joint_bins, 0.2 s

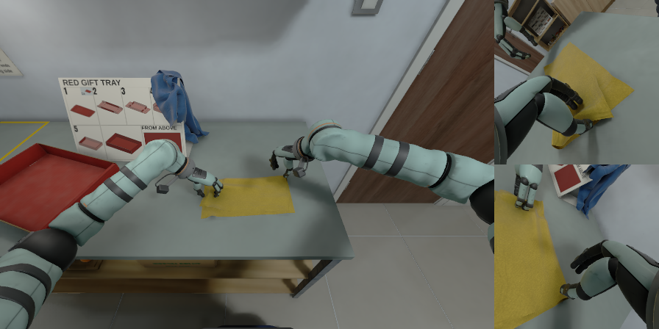R joints 75 55 -65 101 82 -63 44, 566 -102 874, 0 0 -100, 77 63 0, 30, tips 12 18 105, 17 61 105, 4 60 105. L joints 51 39 -34 86 107 -89 -23, 529 125 797, 0 0 -100, -7 100 0, 29, tips 13 -19 104, 18 -60 105, 3 -60 105. Torso joints 196. Base. Head 0 36. Camera 178 0 1315, 68 0 -73, 0 -100 0

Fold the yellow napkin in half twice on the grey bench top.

128 128 128 128 128 128 128 96 128 128 128 128 128 128 128 128 128 128 128 128 128 128 128 127 65 128 126 128 128 129 128 128 130 128 128 128 128 128 128 128
